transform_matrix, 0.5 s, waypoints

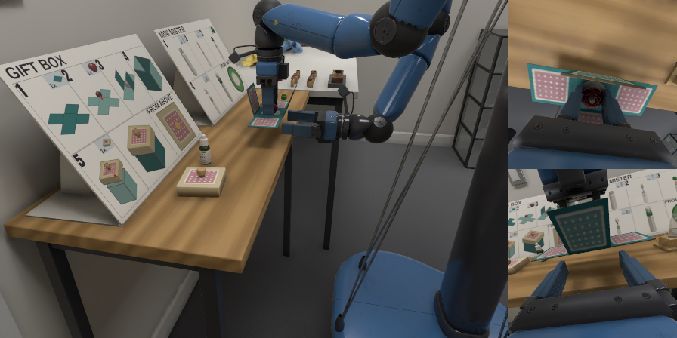R 403 -35 41, 100 2 2, 2 -100 0, 94. L 454 -33 77, -1 -1 -100, 0 -100 1, 37. Base. Camera 276 847 354, 22 -86 -45, -97 -24 -2
right matrix: -0.024 0.016 1.000 0.403 -0.004 -1.000 0.015 -0.035 1.000 -0.004 0.024 0.041; gripper: 0.094
left matrix: 1.000 0.004 -0.010 0.454 0.004 -1.000 -0.012 -0.033 -0.010 0.012 -1.000 0.077; gripper: 0.037
base: 0.000 0.000 0.000

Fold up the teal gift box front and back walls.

right matrix: -0.036 0.014 0.999 0.415 -0.004 -1.000 0.013 -0.034 0.999 -0.003 0.036 0.040
left matrix: 1.000 0.005 -0.010 0.448 0.005 -1.000 -0.012 -0.034 -0.010 0.012 -1.000 0.078; gripper: 0.031
